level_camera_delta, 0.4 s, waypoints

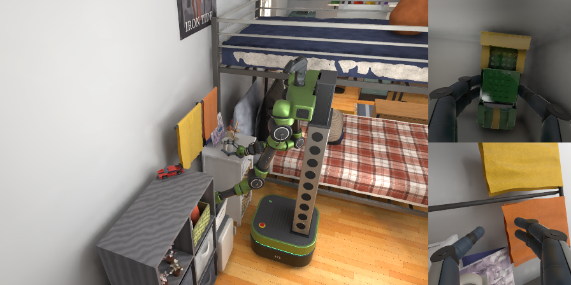R 39 1145 1720, -95 -31 12, 30 -95 -4, 50, tips 0 -34 146, 12 33 147, -12 33 147. L -76 1584 1495, -13 99 5, 38 0 92, 55, tips 0 36 145, 12 -36 146, -12 -36 146. Camera 1985, -2 54 84, 100 3 0

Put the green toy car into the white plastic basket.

R501500500500500500501t500500500i500500500m500500500 L500504500500499501486t500467490i500530491m500530491
